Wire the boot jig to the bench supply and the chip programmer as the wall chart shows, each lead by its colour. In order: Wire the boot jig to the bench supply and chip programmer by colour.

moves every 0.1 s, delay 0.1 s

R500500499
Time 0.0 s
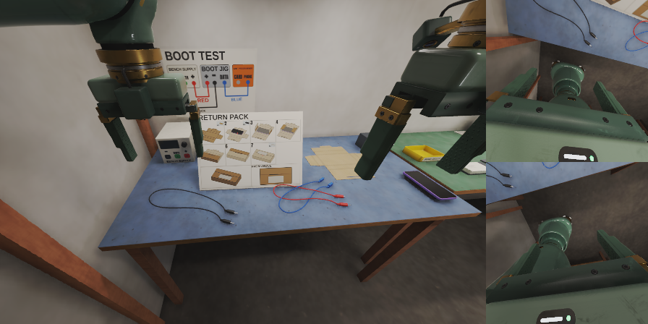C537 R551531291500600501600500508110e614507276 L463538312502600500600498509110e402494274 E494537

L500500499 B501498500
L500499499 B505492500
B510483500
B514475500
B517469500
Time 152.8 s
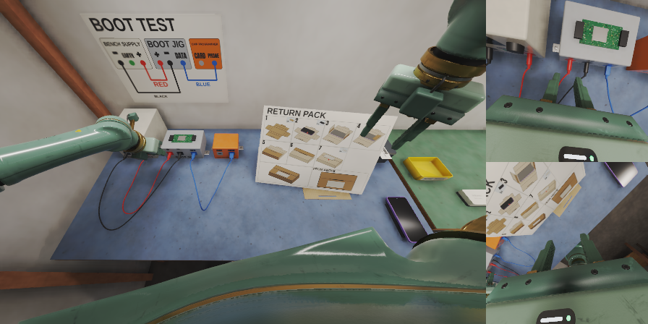C555 R571561312502600496575496434050e628525278 L415621350507591541599499485027e376548267 E487555

R501497519494512498500 L488484490500515500500
R501497519495512497500 L489484491500516500500
R500497519495512497500 L490486493500516500500
R499497520495512497500 L489488494500515500505
R499497520495512498500 L490491495499515500500
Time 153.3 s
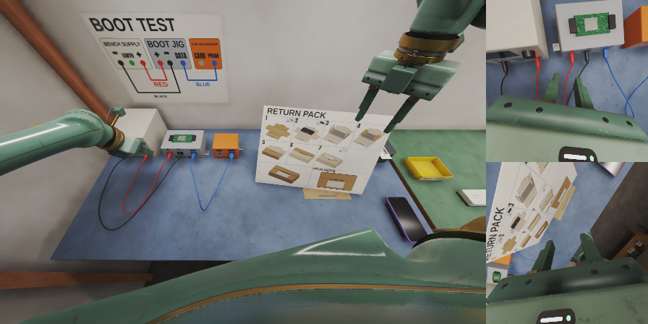C555 R571559323504599485558485420050e622521287 L409613345518591538591500458027e371545260 E487555

R500496519495512498500 L490493495499516500500
R500497519495511497500 L491494496500516499500
R499498520495511497500 L491495497500515499508
R499499521495512497500 L491496498500515500500
R499501521495512498500 L491497498500515500500
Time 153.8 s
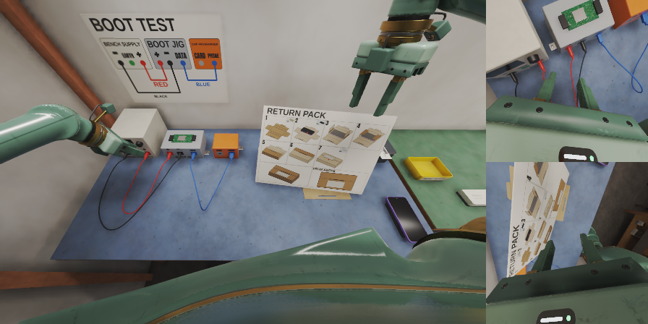C555 R570558332505597475541475412050e616517294 L404610343528591532577499436040e370545258 E487555

R499503521495512498500 L490497498500515500500
R499506521495512497496 L490497498500516500508
R498509521495511497500 L490497499500516500500
R497513521495511498500 L490497499500515500500
R497517522495512498500 L491496498500515499500
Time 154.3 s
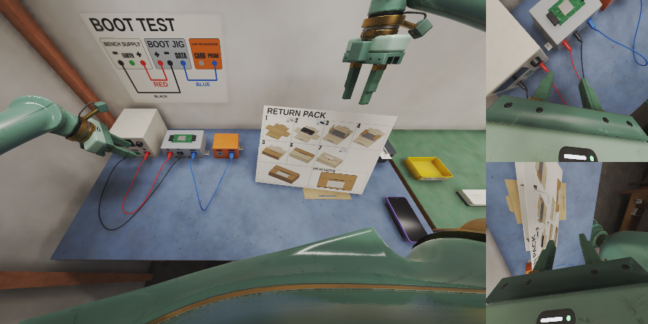C555 R570560344502593464519464409046e607516304 L398608343536591522555499417048e371546259 E487555

R498519522495512497490 L491496498500515500511
R498520522495512497500 L490497498500515500500
R498520522496511498500 L490497498500515500500
R498519520496510498500 L491497498500513500500
R498516516497508498500 L494497498500511500500
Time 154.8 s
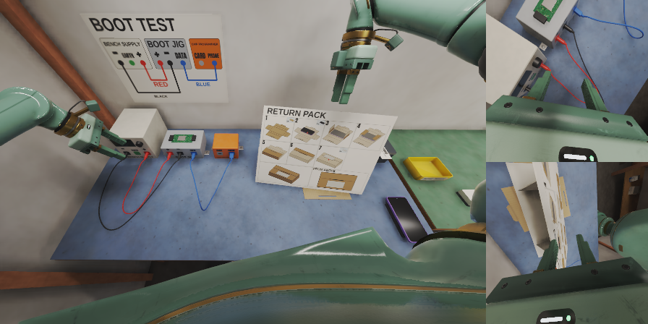C555 R568571357496588453495453412036e592521315 L393607342542590510527499404059e374547265 E487555

R498512512498506498500 L495498498500508500500
R499508509499504499500 L497498499500506500500
R500503505 L498499499
R500501501500501500500
hold
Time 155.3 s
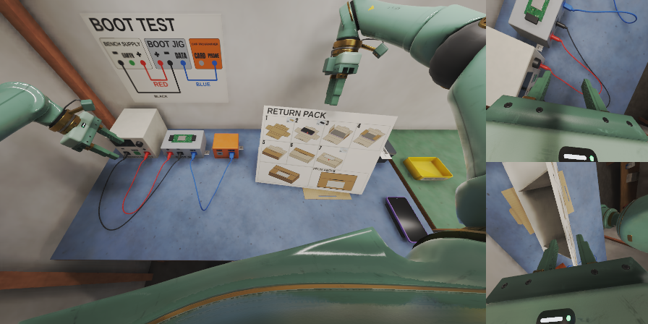C555 R567576363494587451487450414036e585524319 L391606341543590506516498401059e376547267 E487555

hold
hold
R501499500
hold
hold
hold
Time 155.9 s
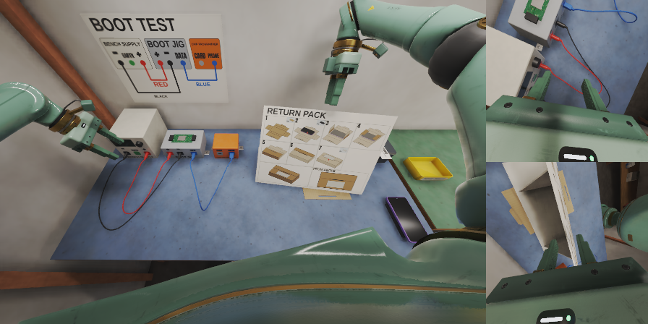C555 R568576363494587451486450414036e585524319 L390606341542590506516498401059e376547267 E487555

R500504497
R500509494
R501514491
R501518488
R500520487
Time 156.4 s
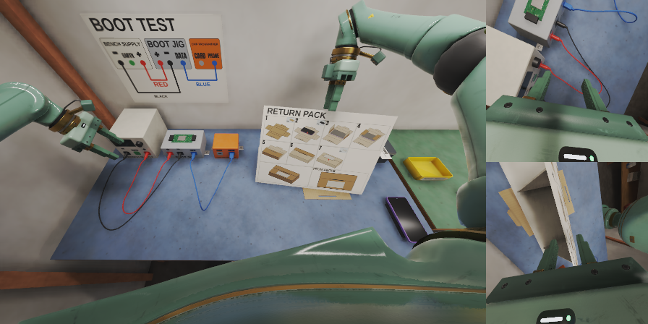C555 R568582359494587451486450414036e590527317 L390606341543590506516498401059e376547267 E487555

R499519487
R500515490
R500511493500500500500
R500505496
hold
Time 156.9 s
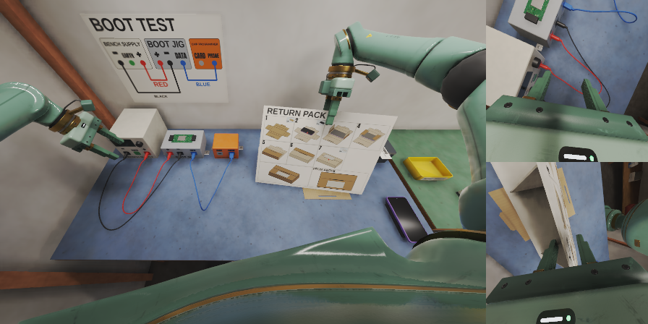C555 R567589355494587451486450414036e595531315 L390606341542590506516498401059e376547267 E487555

hold
R500500500500500500464
hold
hold
hold
hold
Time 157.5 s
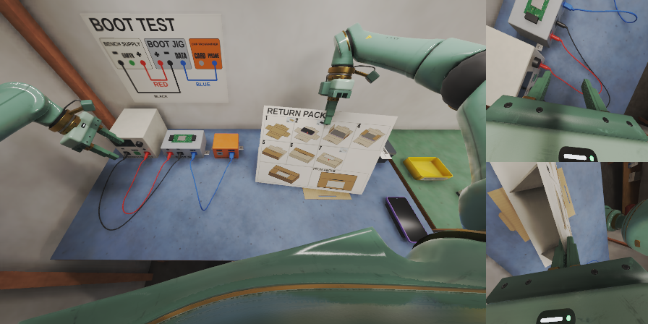C555 R567590355494587451487450414003e595531315 L390606341542590506516498401059e376547267 E487555

hold
R500496499
R500492499
R500487498
R500485497
R499482498
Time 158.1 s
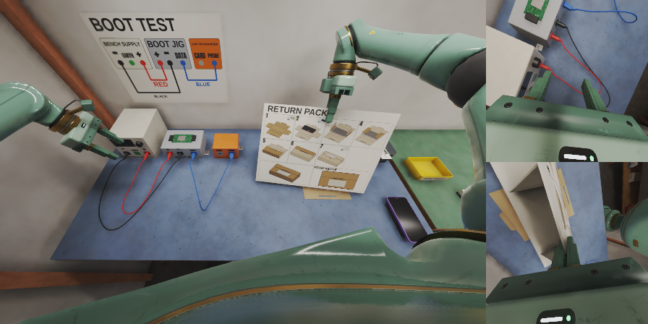C555 R567585354494587451486451414003e596529314 L390606341542590506516498401059e376547267 E487555

R499483498
R499486498
R500490498
hold
hold
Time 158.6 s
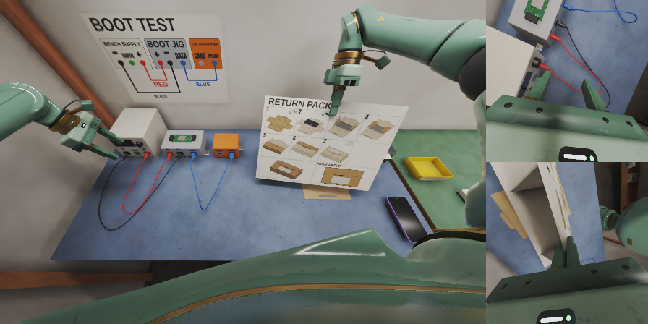C555 R567579354494587451486451414003e597526314 L390606341542590506516498401059e376547267 E487555

hold
hold
R500498499499500500500
hold
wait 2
R499497496
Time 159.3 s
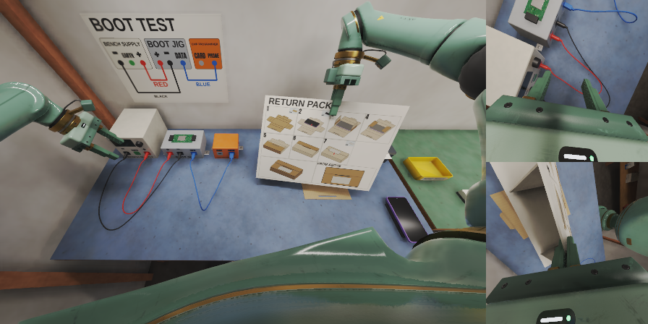C555 R567579354494587451486450414003e596526314 L390606341542590506516498401059e376547267 E487555

R497496492
R495493488500499500500
R493491484
R491489479499498501500
R491487476
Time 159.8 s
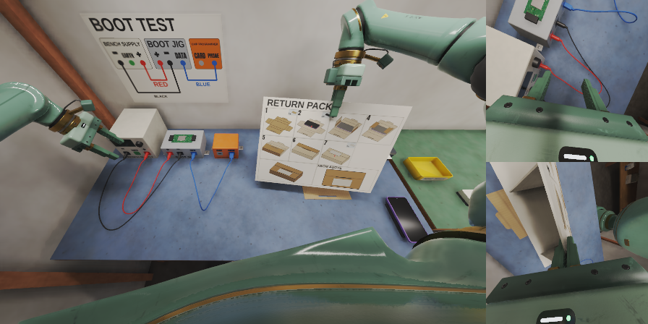C555 R565577349495587451487451414003e600525311 L390606341543590506516498401059e376547267 E487555

R490486475499499501500
R488487475499499501500
R486489477499498501500
R485490480499498500500
R482492482499498500500
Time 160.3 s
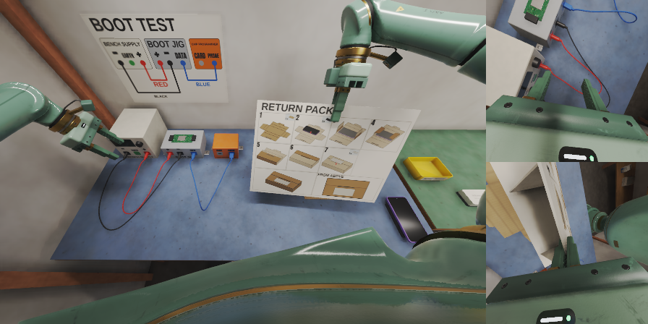C555 R558571336496587451490451414003e606524307 L390606341543590506516498401059e376547267 E487555

R479493485
R478495488499499501500
R476496490499498500500
R474496491499498500500
R473496492
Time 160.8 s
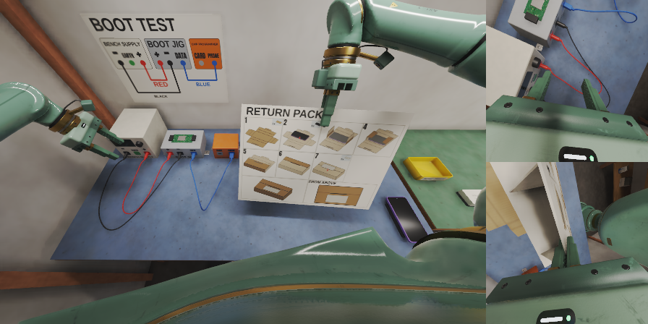C555 R546568329498587450493450414003e602525310 L390606341542590506516498401059e376547267 E487555

R473497492499499500500
R473497492499498500500e484507511
R473498493 Le499497500
R472498495500499500500
R472498496500499500500
